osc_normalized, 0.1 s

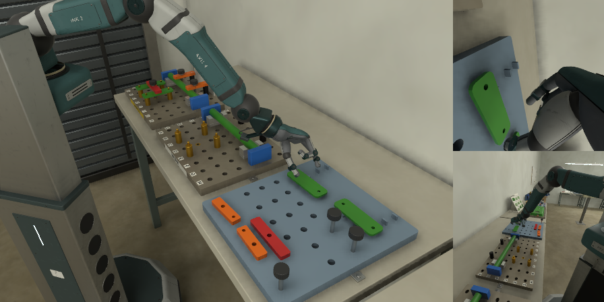R 125 -732 938, -44 -49 -75, 74 -67 0, 38, tips 15 10 125, 15 83 125, 6 43 74. Base. Camera -703 -797 1529, 79 28 -54, 30 -95 -6

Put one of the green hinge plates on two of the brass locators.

[0.000, -0.001, -0.054, 0.000, 0.000, 0.000, 0.21, 0.000, 0.000, 0.000, 0.000, 0.000, 0.000, 0.000, 0.000, 0.000, 0.000, 0.000, 0.000]
